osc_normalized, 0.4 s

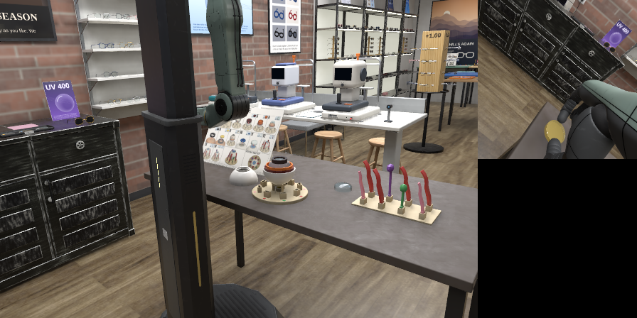R -43 398 843, 0 2 -100, -36 93 2, 18, tips 23 30 129, 24 81 131, 8 54 77, -14 51 68. Base. Camera -512 -1084 1314, 49 82 -29, 85 -52 -4

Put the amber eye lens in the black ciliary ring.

[0.137, 0.007, 0.143, 0.000, 0.000, -0.055, 0.94, 0.000, 0.000, 0.000, 0.000, 0.000, 0.000, 0.000, 0.000, 0.000, 0.000, 0.006, -0.005, 0.000, 0.000, 0.000]
